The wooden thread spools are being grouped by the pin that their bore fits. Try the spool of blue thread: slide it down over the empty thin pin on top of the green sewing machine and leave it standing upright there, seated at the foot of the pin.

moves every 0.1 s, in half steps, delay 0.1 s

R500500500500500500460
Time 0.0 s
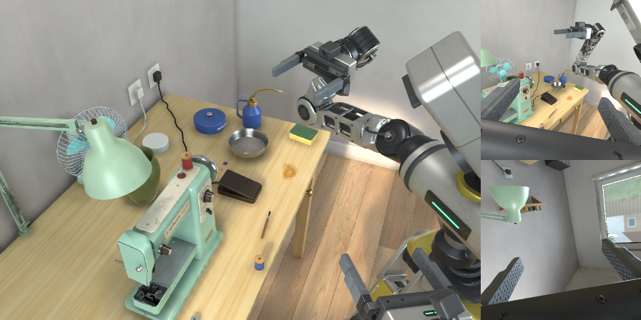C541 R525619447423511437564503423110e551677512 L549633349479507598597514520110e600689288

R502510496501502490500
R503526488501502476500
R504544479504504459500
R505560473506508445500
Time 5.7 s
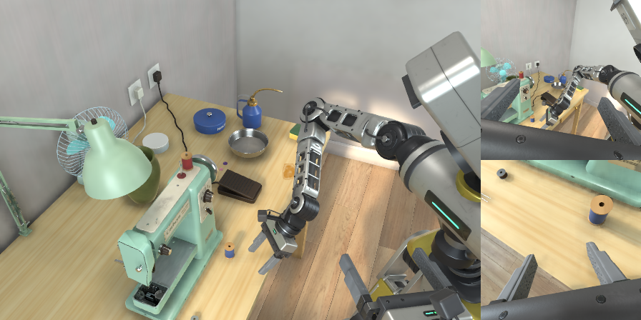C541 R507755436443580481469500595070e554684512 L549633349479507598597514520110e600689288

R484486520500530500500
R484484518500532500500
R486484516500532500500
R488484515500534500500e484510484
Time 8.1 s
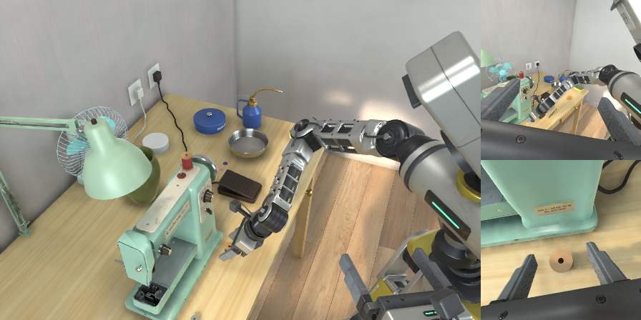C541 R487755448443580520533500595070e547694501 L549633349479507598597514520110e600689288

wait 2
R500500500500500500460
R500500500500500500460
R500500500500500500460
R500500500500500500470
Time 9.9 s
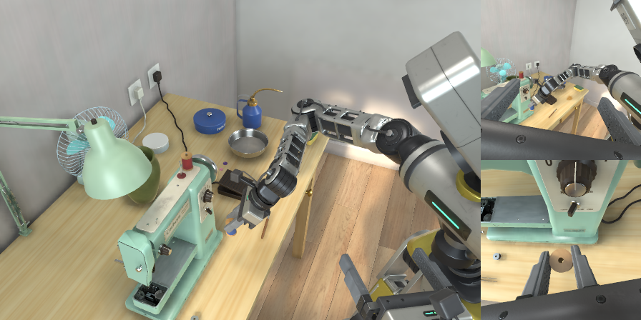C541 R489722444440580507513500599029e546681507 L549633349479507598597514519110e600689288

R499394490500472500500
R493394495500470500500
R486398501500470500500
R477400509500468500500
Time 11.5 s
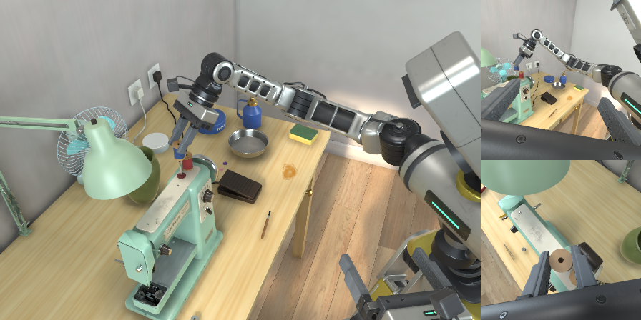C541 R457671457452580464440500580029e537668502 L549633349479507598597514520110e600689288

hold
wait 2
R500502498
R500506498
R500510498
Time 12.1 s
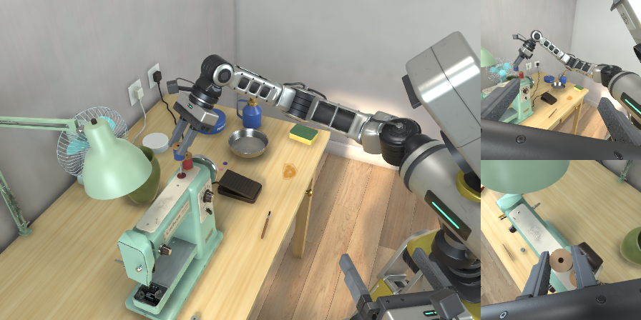C541 R457672457452580465440499580029e538668503 L549633349479507598597514520110e600689288

R500510500
R500510500
R500510500
R500512500
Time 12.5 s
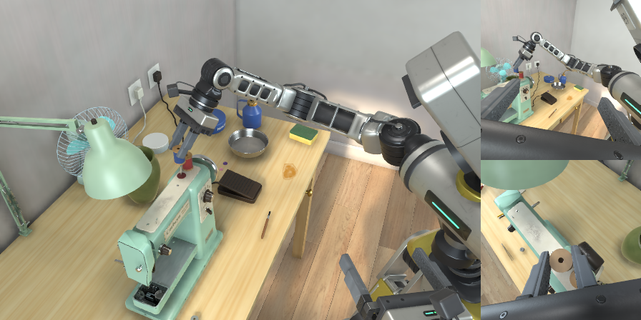C541 R457674457452580465440499580029e538669503 L549633349479507598597514520110e600689288

R500510500e507496507
R500510500
R500510500
R500512500
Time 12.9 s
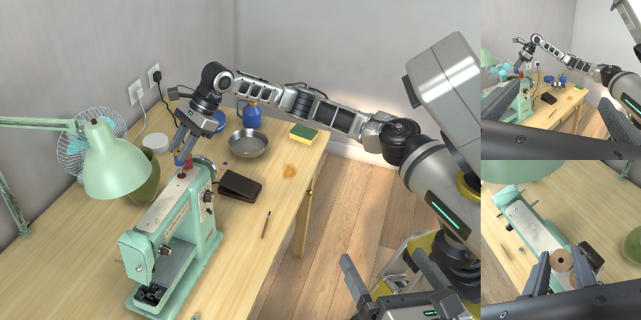C541 R457676457452580465440499580029e539668504 L549633349479507598597514520110e600689288

R500510500
R500510500
R500510500
R500512500
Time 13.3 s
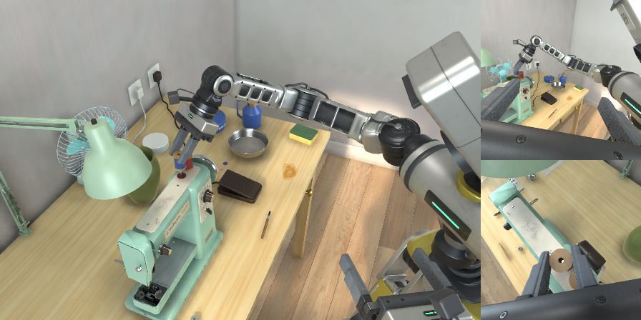C541 R457679457452580465440499580029e540669505 L549633349479507598597514520110e600689288

R500510500
R500510500
R500512500
R500512500
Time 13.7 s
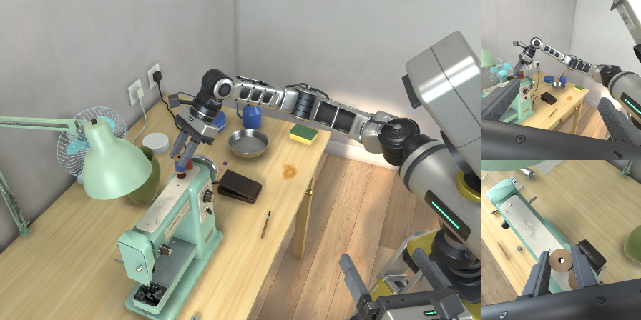C541 R457681457452580465440499580029e541670506 L549633349479507598597514520110e600689288

R500510500
R500510500
R500510500
R500512500
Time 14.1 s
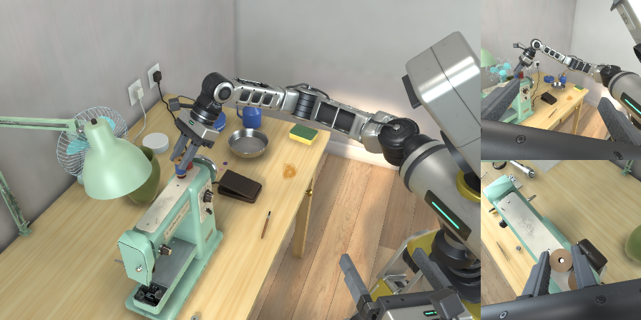C541 R457683457452580465440499580029e542670506 L549633349479507598597514520110e600689288

R500510500
R500510502
R500508502
hold
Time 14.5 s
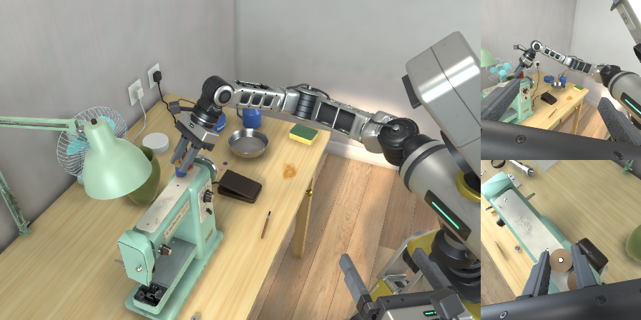C541 R457686457452580465440499580029e542670507 L549633349479507598597514520110e600689288

hold
R500502498500500500531
hold
hold
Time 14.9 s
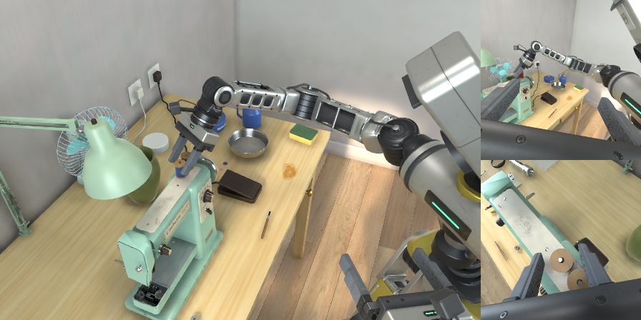C541 R457686457452580464440500580060e543671507 L549633349479507598597514520110e600689288

hold
R502494502
R507484505
R515470510
R526456513
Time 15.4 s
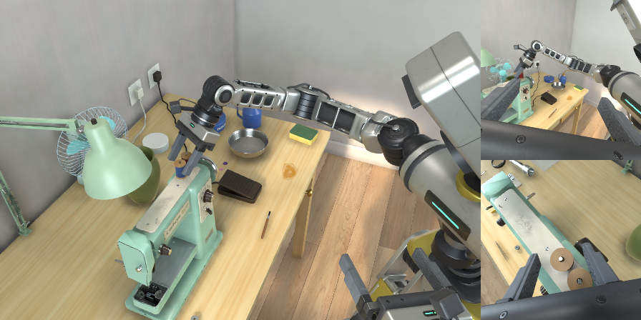C541 R458684457452580464440499580060e543670507 L549633349479507598597514520110e600689288

R538446514
R552442515
R566450511
R575460508
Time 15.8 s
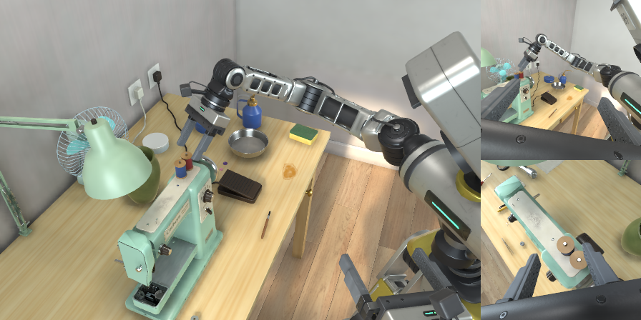C541 R466674460451580465440499580060e546666511 L549633349479507598597514519110e600689288

R571474503
R556486500
R536496498
R516500498
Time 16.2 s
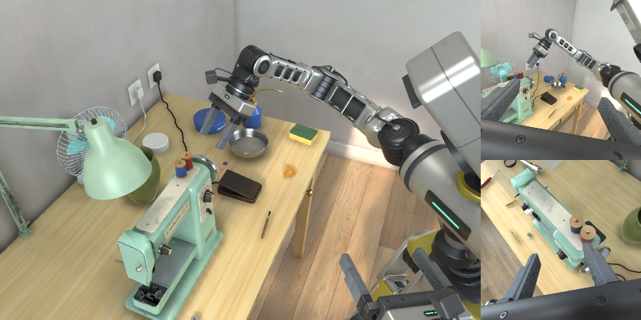C541 R480667461451580465441499580060e557661518 L549633349479507598597514519110e600689288

hold
R500502500
hold
hold
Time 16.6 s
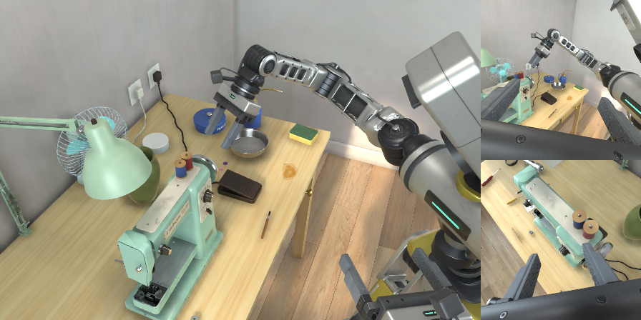C541 R482667461451580464440499580060e559659519 L549633349479507598597514519110e600689288

hold
hold
hold
hold
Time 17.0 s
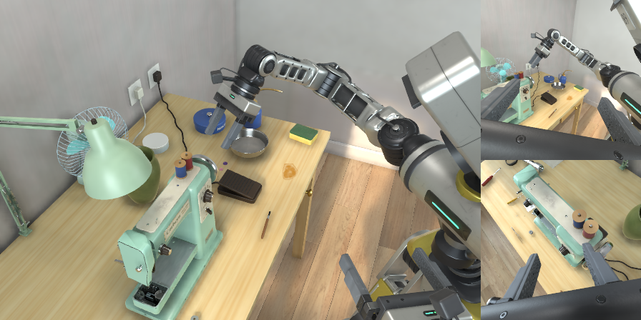C541 R482667461452580464440499580060e559659519 L549633349479507598597514519110e600689288

hold
hold
hold
hold
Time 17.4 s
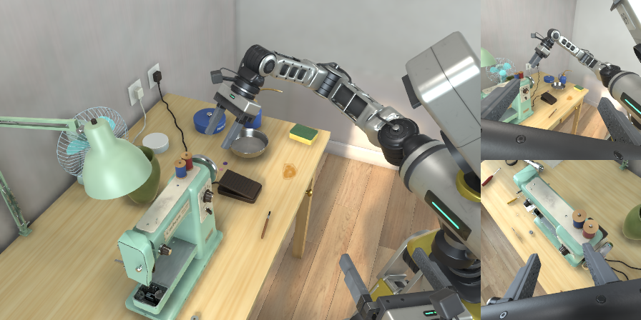C541 R482667461452580464440499580060e559659519 L549633349479507598597514519110e600689288

done
